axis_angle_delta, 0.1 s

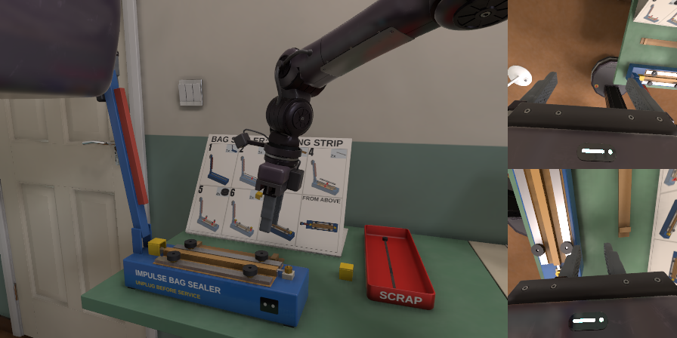R 441 -175 125, 0 17 -99, 100 -2 0, 36. L 494 288 402, 0 0 -100, 0 -100 0, 110. Base. Camera -130 -349 341, 92 33 -18, 34 -94 0

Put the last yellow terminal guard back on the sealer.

right position: 1.8 -4.1 -0.4; rotation: -1.00 -0.02 0.00 3.5
left position: 0.0 0.0 0.0
base: 0.0 0.0 0.0
